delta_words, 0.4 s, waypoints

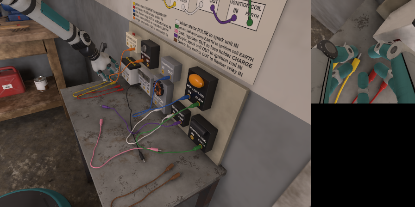R -201 500 920, 43 83 36, 40 18 -90, 36, tips 0 -26 147, 24 -8 147, 15 21 147, -15 21 146, -24 -8 147. Base. Camera 553, 3 59 80, 100 -5 0

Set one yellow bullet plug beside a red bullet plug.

R right 4 down 32 away 1 tipnear 1 close 1t500500500i500500500m500500500r500500500l500500500 B500500500
